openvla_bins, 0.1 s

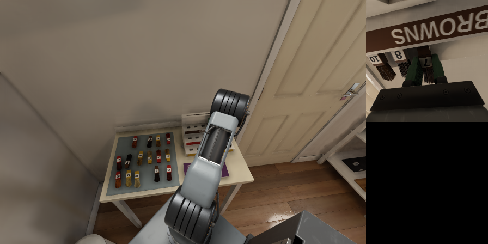R 172 -6 897, -13 -56 82, -99 9 -9, 23. Base. Head -48 44. Camera 783, 0 -72 -70

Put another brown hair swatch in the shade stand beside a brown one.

128 129 130 126 128 128 37 128 128 128 128 128
